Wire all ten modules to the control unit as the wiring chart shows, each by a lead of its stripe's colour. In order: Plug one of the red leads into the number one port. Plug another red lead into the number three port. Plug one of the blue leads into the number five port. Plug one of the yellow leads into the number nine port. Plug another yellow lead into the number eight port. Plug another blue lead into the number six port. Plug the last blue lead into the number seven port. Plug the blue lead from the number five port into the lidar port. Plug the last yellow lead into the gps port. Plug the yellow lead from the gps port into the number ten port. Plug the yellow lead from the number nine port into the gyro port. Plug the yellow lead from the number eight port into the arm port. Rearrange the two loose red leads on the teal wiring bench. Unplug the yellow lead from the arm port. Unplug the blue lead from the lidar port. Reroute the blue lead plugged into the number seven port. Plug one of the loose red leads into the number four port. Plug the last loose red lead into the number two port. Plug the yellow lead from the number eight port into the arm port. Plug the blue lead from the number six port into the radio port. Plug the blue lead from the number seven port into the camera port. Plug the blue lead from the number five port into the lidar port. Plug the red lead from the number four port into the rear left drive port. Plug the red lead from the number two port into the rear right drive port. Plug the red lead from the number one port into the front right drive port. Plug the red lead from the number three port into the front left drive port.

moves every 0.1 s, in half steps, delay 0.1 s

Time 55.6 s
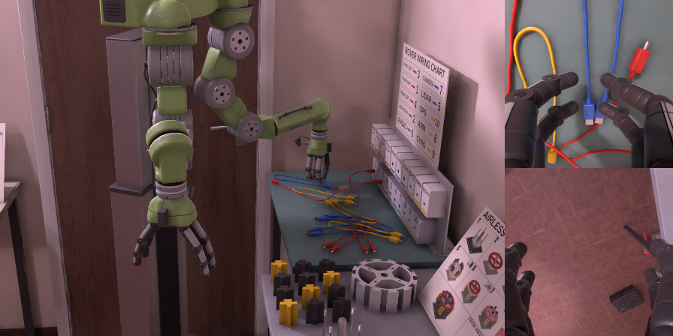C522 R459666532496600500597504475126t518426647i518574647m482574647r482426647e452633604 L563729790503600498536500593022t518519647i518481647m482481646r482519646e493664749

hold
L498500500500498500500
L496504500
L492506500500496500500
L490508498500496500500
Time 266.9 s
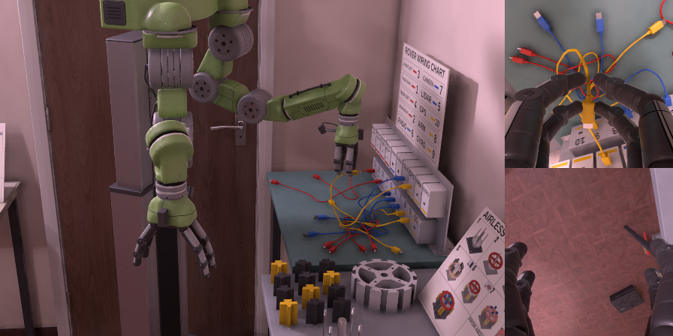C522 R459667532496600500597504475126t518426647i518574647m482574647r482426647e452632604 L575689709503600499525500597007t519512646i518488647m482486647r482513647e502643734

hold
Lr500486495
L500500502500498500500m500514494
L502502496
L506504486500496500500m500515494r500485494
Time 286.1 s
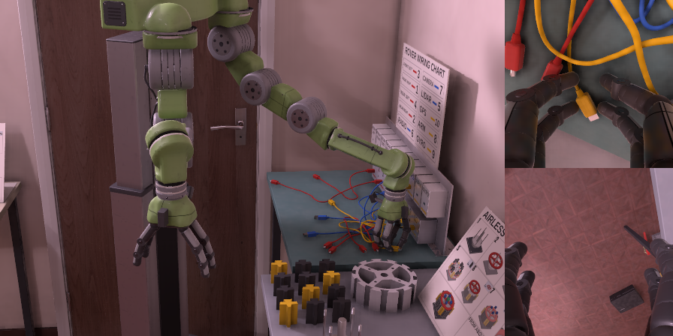C522 R459667532496600500597504475126t518426647i518574647m482574647r482426647e452632604 L608734670502600498573500568021t518519647i518482647m482481647r482519647e540641707

L496500502506500506500
L498498502508502506500
L494492506510502506500i500495501e528450475
L490492508e508486490
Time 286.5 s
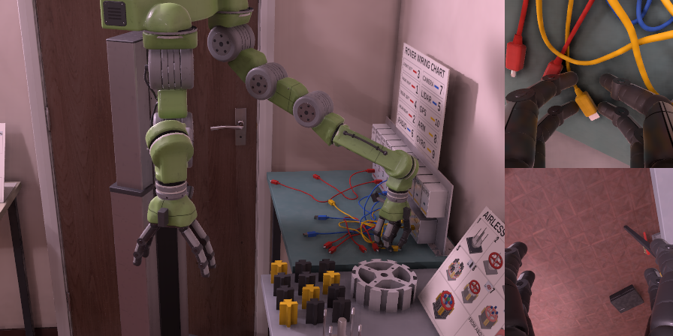C522 R459666532496600500597504475126t518426647i518574647m482574647r482426647e452632604 L607734670498600503573500568023t518519647i518479648m482481647r482519647e547632703

L492494508502500502500i500498500
L492496510i500503499e484532510
Li500504499e482534510
L492498508i500505499
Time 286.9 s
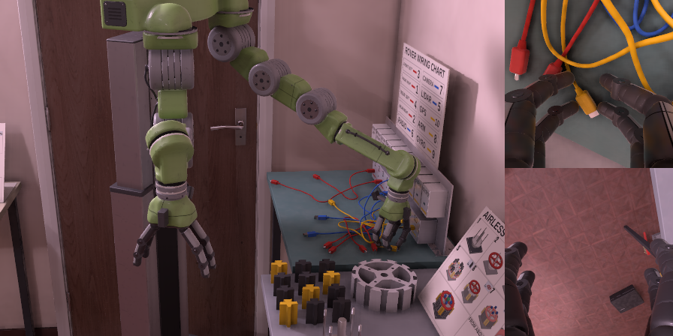C522 R459667532496600500597504475126t518426647i518574647m482574647r482426647e452632604 L606733671496600505573500568025t518519647i518478648m482481647r482519647e544637704

Li500503499
hold
L498498502
hold
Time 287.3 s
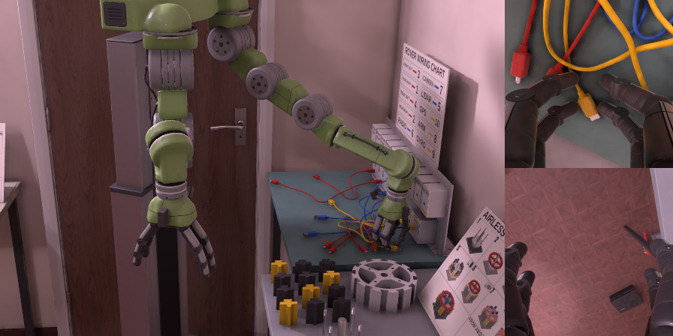C522 R459667532496600500597504475126t518426647i518574647m482574647r482426647e452632604 L606733672496600505573500568021t518519647i518481647m482481647r482519647e544638704

hold
hold
hold
L496496504
L494496506
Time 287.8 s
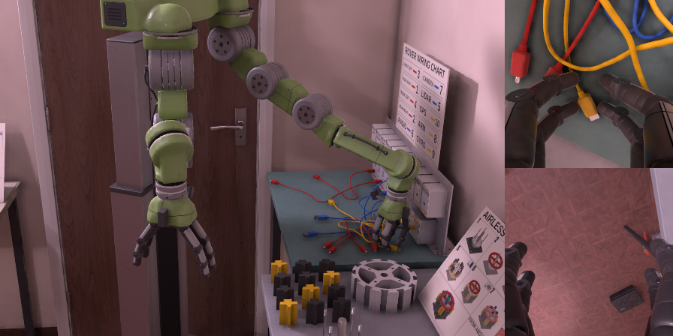C522 R459667532496600500597504475126t518426647i518574647m482574647r482426647e452632604 L606733672496600505573500568021t518519647i518482647m482481647r482519647e544638704

hold
hold
hold
hold
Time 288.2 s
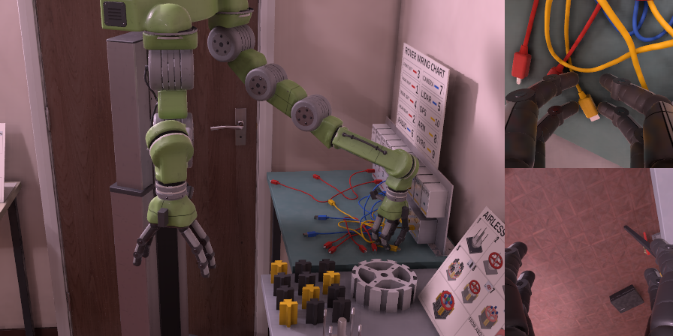C522 R459667532496600500597504475126t518426647i518574647m482574647r482426647e452632604 L606733672496600505573500568021t518519647i518482647m482481647r482519647e543639705

Lt500498499i500502499m500501499r500498499
Lt500492497i500511496m500510496r500489496
Lt500497500i500502500m500502500r500497500
Lt500495499i500507498m500508498r500492498
Lt500489495i500516493m500519492r500481492
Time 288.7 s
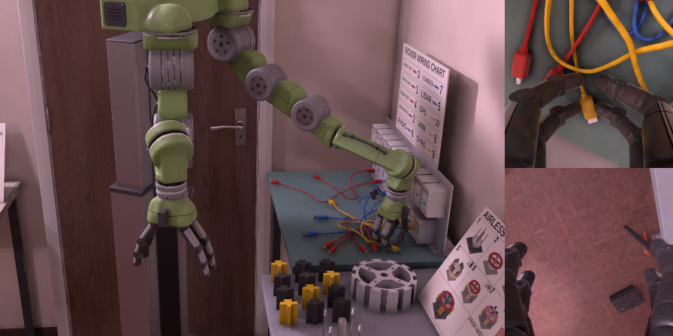C522 R459667532496600500597504475126t518426647i518574647m482574647r482426647e452632604 L606733672496600505573500568010t518513645i518488645m482484645r482515645e543639705

Lt500502501i500498502m500500501r500501501
Li500493503
Lr500503501
Lm500500501r500502501
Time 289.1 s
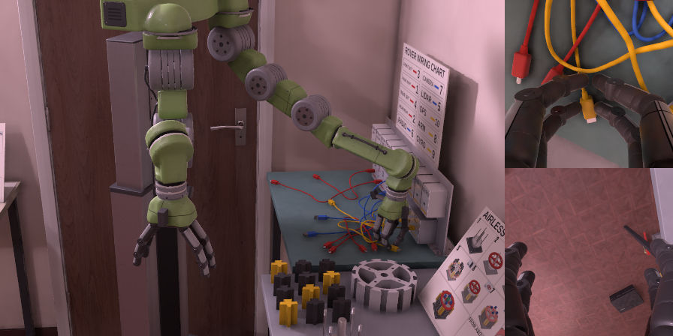C522 R459667532496600500597504475126t518426647i518574647m482574647r482426647e452632604 L606733672496600505573500568011t518514646i518487646m482484647r482515647e543639705

L498498504500500498500r500501500
L498498504498500496500m500501500
L496500504494500496500r500499500
L496502504492500494500
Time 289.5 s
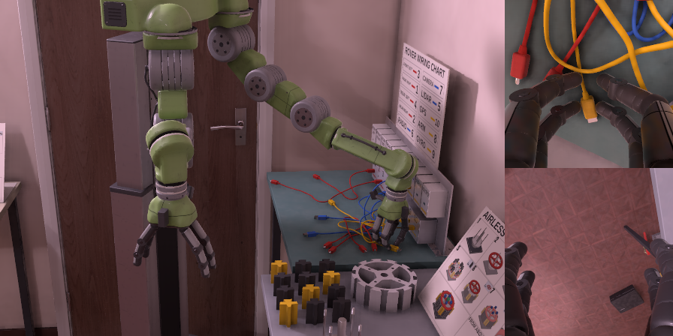C522 R459667532496600500597504475126t518426647i518574647m482574647r482426647e452632604 L606733672497600504573499568014t518515647i518485646m482484647r482516647e542641706

L496502504490500492500
L496502504492500494500
L498504504
L498504504498500500500
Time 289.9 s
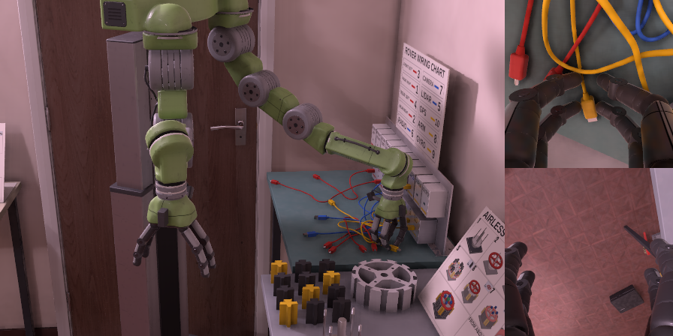C522 R459666532496600500597504475126t518426647i518574647m482574647r482426647e452632604 L606734672502600498573500568015t518515647i518485646m482484647r482516647e537648710

hold
Lm500501499
hold
Lt501500499
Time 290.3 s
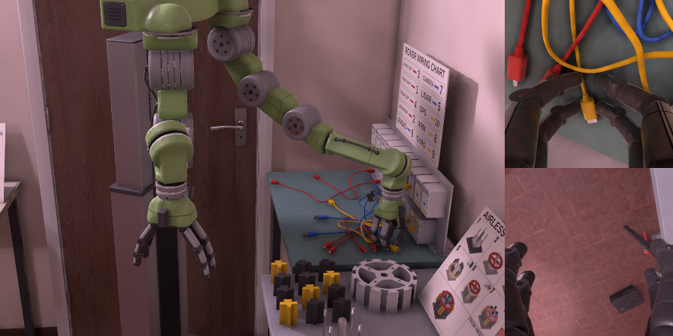C522 R459667532496600500597504475126t518426647i518574647m482574647r482426647e452632604 L606734672502600498573500568015t518516647i518485646m482484647r482516647e537648710

hold
L498500502t501500500
Li500499501
Lr500500499
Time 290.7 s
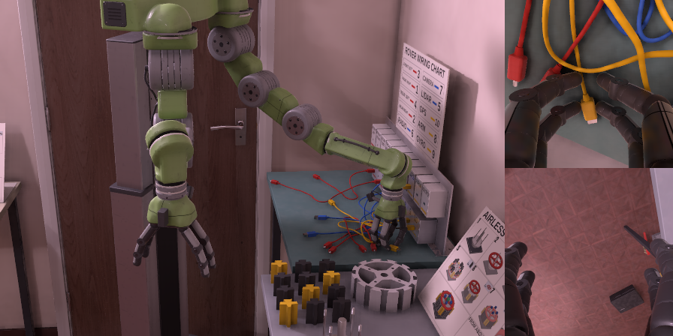C522 R459667532496600500597504475126t518426647i518574647m482574647r482426647e452632604 L606734672502600498573500568015t519515646i518485646m482484646r482516647e537648710

hold
hold
L500500502t499500500m500501500r500499500
hold
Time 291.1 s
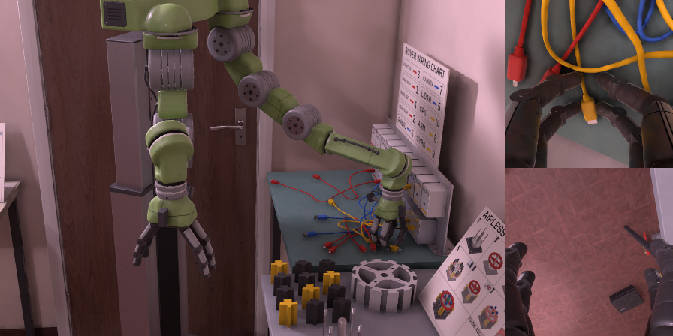C522 R459667532496600500597504475126t518426647i518574647m482574647r482426647e452632604 L606734672502600498573500568015t519516647i518485647m482484646r482516646e537648710

Li500499500
hold
hold
L496500502500490500500t500495500i500505500m500500501r500499500
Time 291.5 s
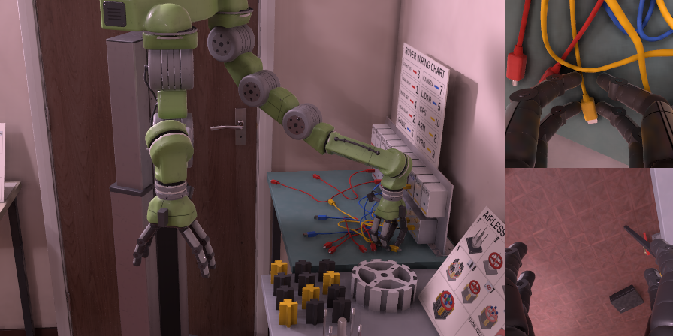C522 R459667532496600500597504475126t518426647i518574647m482574647r482426647e452632604 L606734672502600498573500568015t518516647i518484647m482484647r482516647e537647710

L494500502500482500500m500499500r500501500
L496500502500486500500t500499499i500502499m500502499r500498499
Lt500489495i500517492m500520492r500480492
Lt500479488i500531482m500534482r500465482
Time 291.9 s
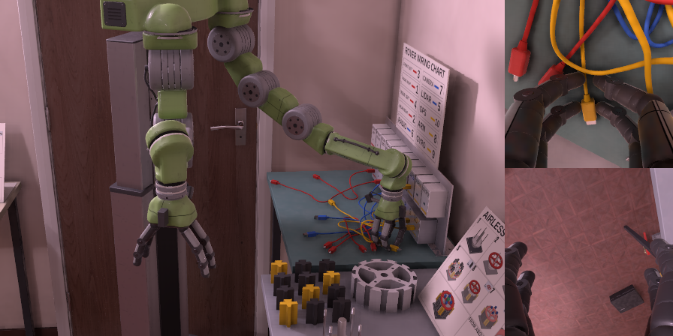C522 R459667532496600500597504475126t518426647i518574647m482574647r482426647e452632604 L605734672502600498567500574007t518512646i518488646m482485646r482515646e537648709

Lt500473483i500537474m500542472r500458472
Lt500477486i500531478m500541473r500459473
Lt500481489i500527483m500536478r500464478
Li500527482m500537477r500463477
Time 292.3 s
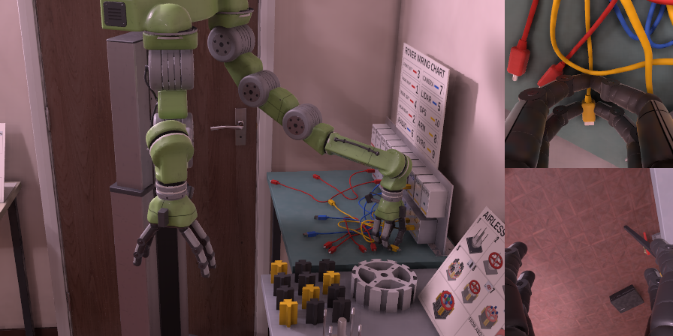C522 R459667532496600500597504475126t518426647i518574647m482574647r482426647e452632604 L605735672502600498567500574000t518505643i518496643m482488646r482513646e537648710

hold
L498494502m500536478r500463478
L500490500r500464478
L502486498i500526483
L504484496t500482490m500535479r500464479
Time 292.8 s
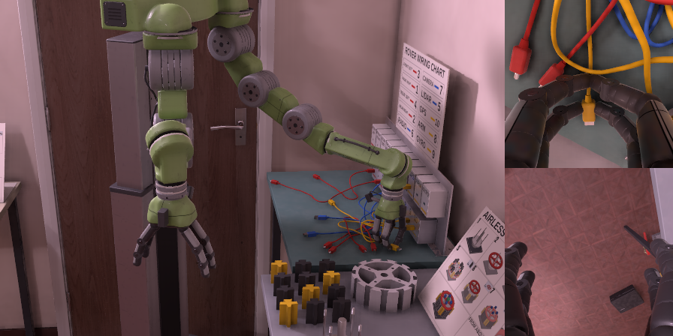C522 R459667532496600500597504475126t518426647i518574647m482574647r482426647e452632604 L606733672502600498567500574000t518505643i518496643m482488646r482513646e537647709

L504484496
L502488498
L500492500i500525484m500535480
Lt500483490m500534480r500465480
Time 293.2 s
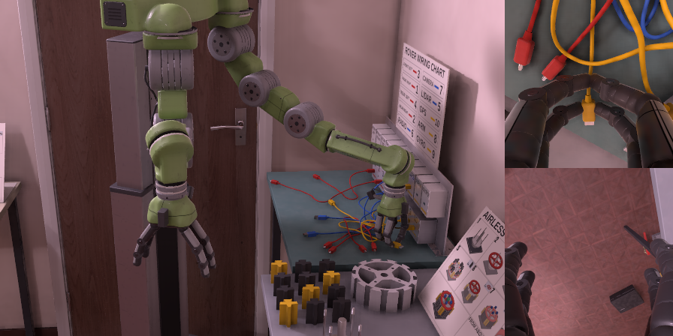C522 R459667532496600500597504475126t518426647i518574647m482574647r482426647e452632604 L607731671502600498567500574000t518505644i518496643m482487646r482513646e538646709

Li500524485m500533481r500466481
Lr500467481
Lt500484491i500523486m500533482r500467482
L496494500498498498500m500532482
L494488496498494498500r500468482
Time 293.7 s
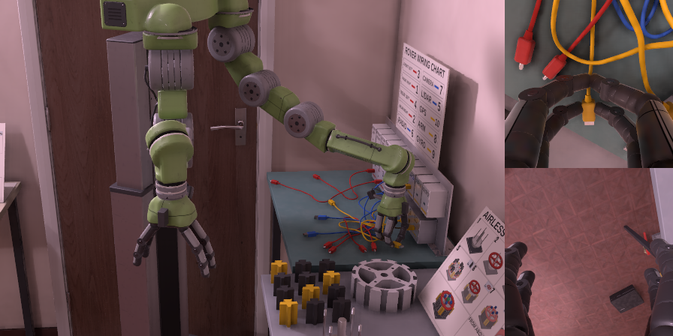C522 R459667532496600500597504475126t518426647i518574647m482574647r482426647e452632604 L607731671502600498567500574000t518505644i518496643m482487646r482513646e538646709

L486480490500490500500t500485491
L484468480500484500500t500485492i500522487m500532483
L478456474500478500500r500468483
L475444472500474500500m500531483
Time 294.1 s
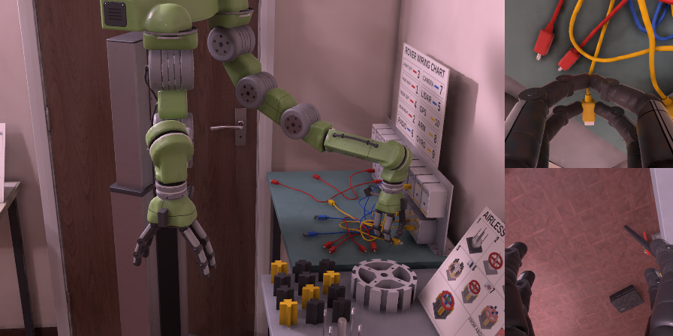C522 R459667532496600500597504475126t518426647i518574647m482574647r482426647e452632604 L603724667503600498558500582000t518506644i518496643m482487646r482513646e534647708

L476436478500468502500r500469483
L478430486500464502500t500486492i500520488m500530483r500470483
L482428492500464502500t500486493i500520489m500529485r500470485
L488428498500462502500t500487493i500519489r500471485
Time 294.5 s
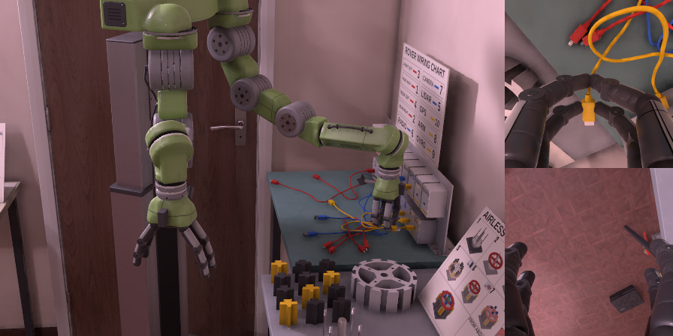C522 R459667532496600500597504475126t518426647i518574647m482574647r482426647e452632604 L598710664504600498536500593000t518506644i518496643m482487646r482513646e531644707

L496432504500462502500m500528485
L502438508500462502500i500518490m500528486r500472486
L516454516502462504500t500488493m500527486r500473486
L528470519502466504500t500488494i500517491m500526487
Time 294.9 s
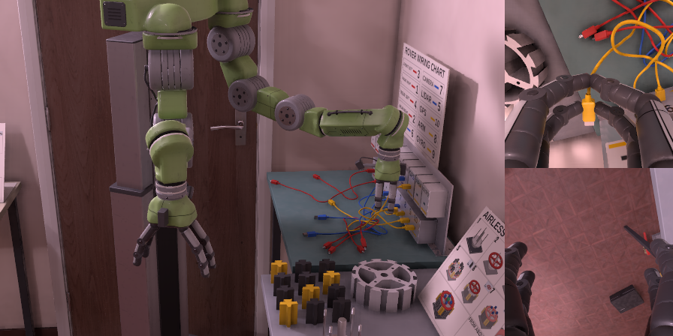C522 R459667532496600500597504475126t518426647i518574647m482574647r482426647e452632604 L598698666503600500509500600000t518506644i518496643m482487646r482513646e532638707

L534488521500474502500t500489494r500474487
L536502519500480502500
L532506517500486502500i500516491
L526504514500488500500m500525487
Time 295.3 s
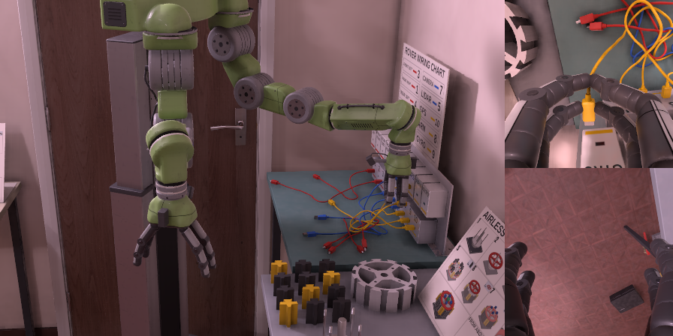C522 R460667532496600500597504475126t518426647i518574647m482574647r482426647e452632604 L605698670501600501493500600000t518506644i518496643m482487646r482513646e539633707

L520504512500490498500
L516504510500494500500
L508502508500496500500
L504500504
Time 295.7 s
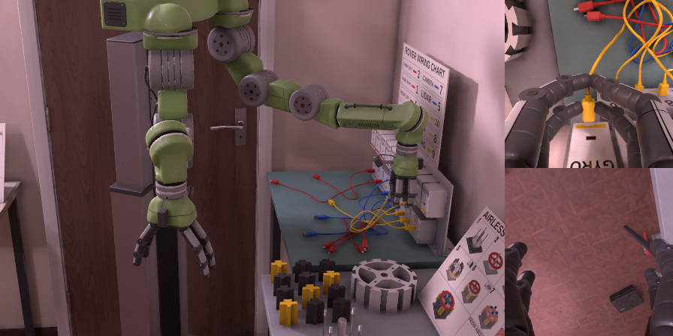C522 R459667532496600500597504475126t518426647i518574647m482574647r482426647e452632604 L609699671500600501488499599000t518506644i518496643m482487646r482513646e541631707

L502500504
L500498504
hold
hold
hold
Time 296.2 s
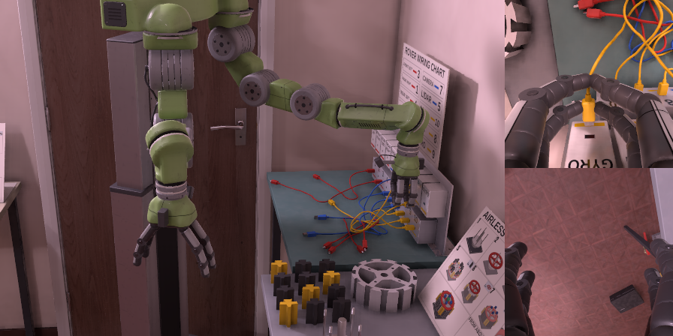C522 R459667532496600500597504475126t518426647i518574647m482574647r482426647e452632604 L609699671501600501487499599000t518506644i518496643m482487646r482513646e542631707

hold
hold
hold
hold
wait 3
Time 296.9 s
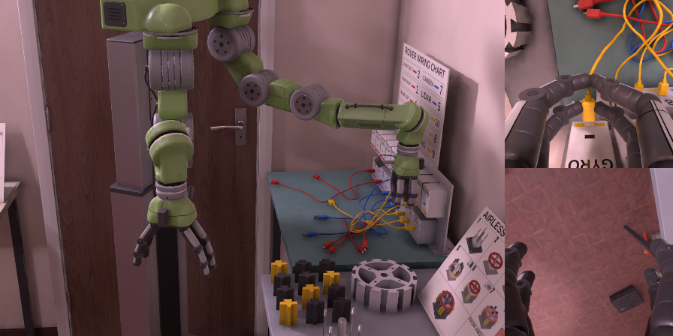C522 R459667532496600500597504475126t518426647i518574647m482574647r482426647e452632604 L609699671501600501487499599000t518506644i518496643m482487646r482513646e542631707

hold
hold
hold
hold
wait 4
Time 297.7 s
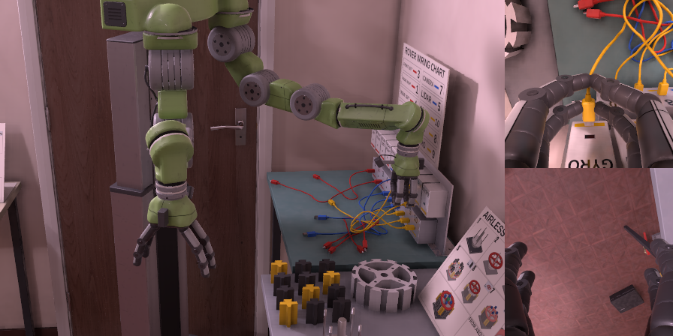C522 R459667532496600500597504475126t518426647i518574647m482574647r482426647e452632604 L609699671501600501487499599000t518506644i518496643m482487646r482513646e542631707

hold
hold
hold
hold
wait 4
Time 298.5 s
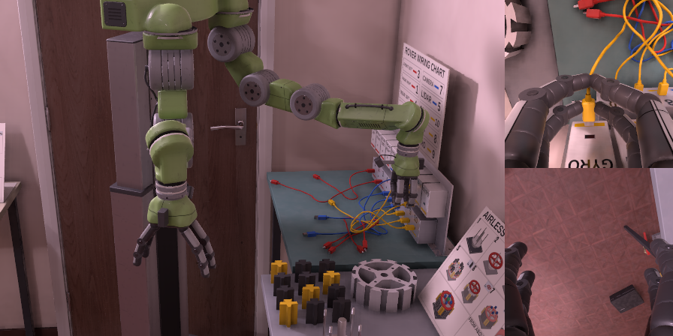C522 R459667532496600500597504475126t518426647i518574647m482574647r482426647e452632604 L609699671501600501487499599000t518506644i518496643m482487646r482513646e542631707

hold
hold
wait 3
L500498502
L502498502
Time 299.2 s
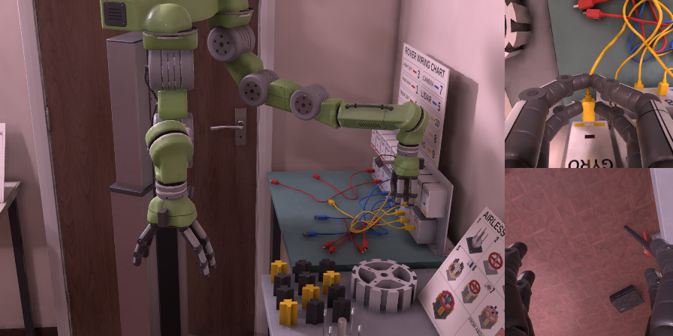C522 R459667532496600500597504475126t518426647i518574647m482574647r482426647e452632604 L609699671501600501487499599000t518506644i518496643m482487646r482513646e542631707

L504500504
L508500506498498502500
L512498506
L514498506
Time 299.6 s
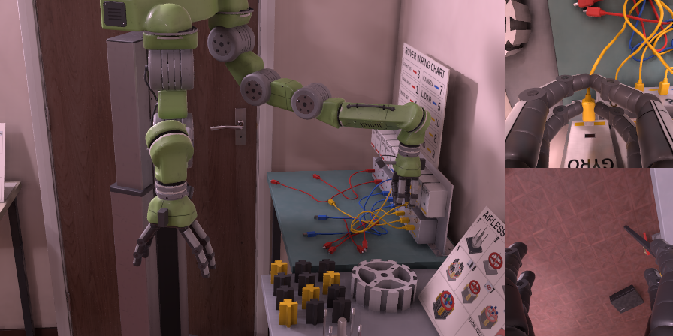C522 R459667532496600500597504475126t518426647i518574647m482574647r482426647e452632604 L611699671500600500486500599000t518506644i518496643m482487646r482513646e544629706

L512498506
L510498504
L506498502
hold
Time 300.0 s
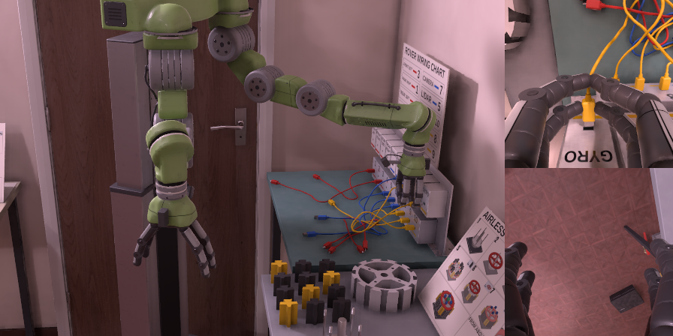C522 R459667532496600500597504475126t518426647i518574647m482574647r482426647e452632604 L614699672500600500486500599000t518506644i518496643m482487646r482513646e547627706

L502498504
L504498504
hold
hold
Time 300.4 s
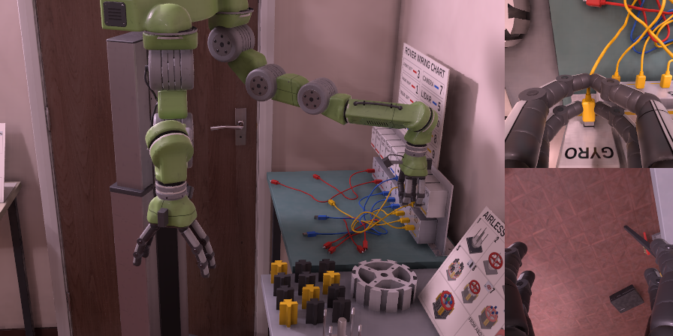C522 R459667532496600500597504475126t518426647i518574647m482574647r482426647e452632604 L615699672500600500486500599000t518506644i518496643m482487646r482513646e547626706

hold
hold
hold
hold
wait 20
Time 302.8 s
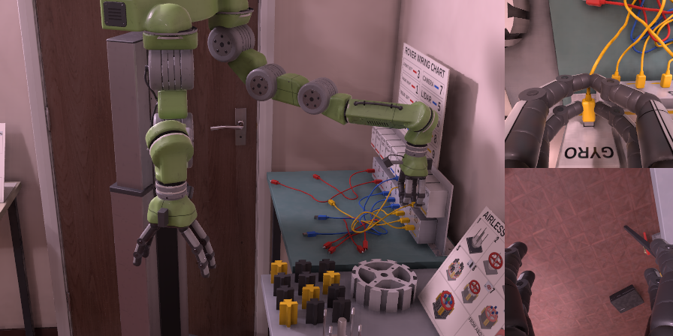C522 R459667532496600500597504475126t518426647i518574647m482574647r482426647e452632604 L615699672500600500486500599000t518506644i518496643m482487646r482513646e547626706

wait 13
L500498502
L502498502
L504498504
L504498504
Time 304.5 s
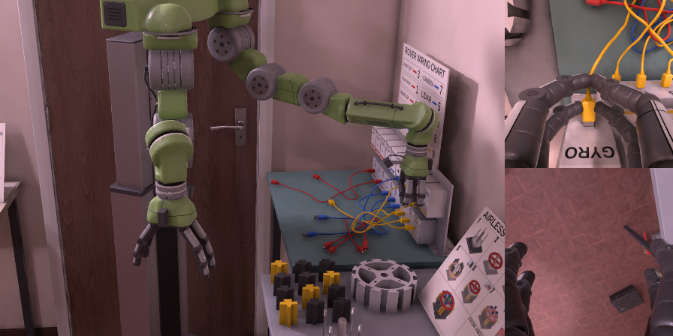C522 R459667532496600500597504475126t518426647i518574647m482574647r482426647e452632604 L615699672500600500486500599000t518506644i518496643m482487646r482513646e548626705

hold
hold
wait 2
L502496502
L502494502498500498500
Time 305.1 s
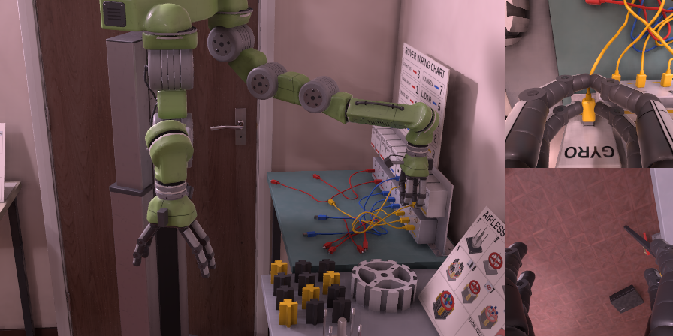C522 R459667532496600500597504475126t518426647i518574647m482574647r482426647e452632604 L615699672500600500487500599000t518506644i518496643m482487646r482513646e548625705

L502494502498500496500
L504494502500500496500
hold
L508496502
